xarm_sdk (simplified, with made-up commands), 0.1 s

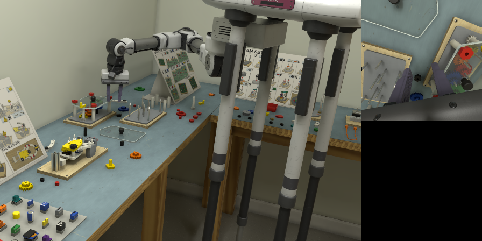R 668 119 118, 8 -7 -99, 68 73 0, 36. Base. Camera -516 1405 661, 51 -79 -34, -82 -57 9
arm.set_servo_cartesian([667.9, 119.4, 118.0, 179.9, 6.1, 137.0])
arm.set_gripper_position(275)
base.move(0.0, 0.0, 0.0)

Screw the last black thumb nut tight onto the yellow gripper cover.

arm.set_servo_cartesian([694.3, 66.3, 101.0, 180.2, 7.1, 161.0])
base.move(-0.2, 0.0, 0.0)
